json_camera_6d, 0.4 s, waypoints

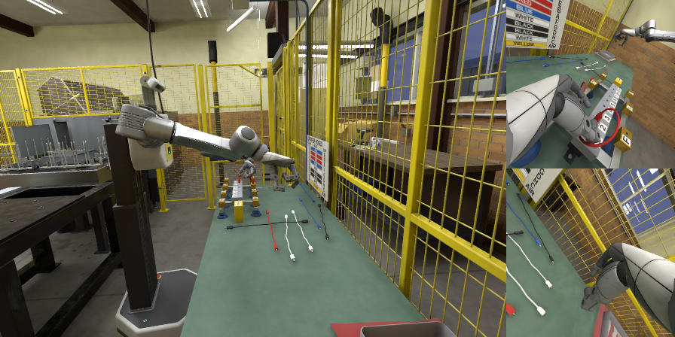R 123 72 890, 28 96 -6, 94 -26 21, 12, tips 16 30 122, 18 71 124, 7 47 80, -11 43 71. L -71 51 1598, -56 67 -49, -75 -15 64, 15, tips 16 -28 122, 18 -73 124, 7 -47 80, -11 -44 71. Base. Camera 1369, -4 -97 -22
{"right": {"position": [0.123, 0.072, 0.890], "rotation": [-0.189, 0.117, 0.975, 0.941, -0.263, 0.214], "gripper": 0.012, "thumb": [0.016, 0.030, 0.122], "index": [0.018, 0.071, 0.124], "middle": [0.007, 0.047, 0.080], "ring": [-0.011, 0.043, 0.071]}, "left": {"position": [-0.071, 0.051, 1.598], "rotation": [-0.353, -0.726, -0.590, -0.753, -0.154, 0.640], "gripper": 0.015, "thumb": [0.016, -0.028, 0.122], "index": [0.018, -0.073, 0.124], "middle": [0.007, -0.047, 0.080], "ring": [-0.011, -0.044, 0.071]}, "base": [0.000, 0.000, 0.000]}

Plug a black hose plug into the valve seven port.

{"right": {"position": [0.142, 0.074, 0.940], "rotation": [-0.347, 0.298, 0.889, 0.830, -0.344, 0.439], "gripper": 0.013, "thumb": [0.016, 0.030, 0.122], "index": [0.017, 0.071, 0.124], "middle": [0.007, 0.047, 0.080], "ring": [-0.011, 0.044, 0.071]}, "left": {"position": [-0.057, 0.028, 1.609], "rotation": [-0.353, -0.726, -0.590, -0.752, -0.155, 0.641], "gripper": 0.031, "thumb": [0.013, -0.014, 0.132], "index": [0.017, -0.085, 0.132], "middle": [0.007, -0.047, 0.080], "ring": [-0.011, -0.044, 0.070]}, "base": [0.000, 0.000, 0.000]}
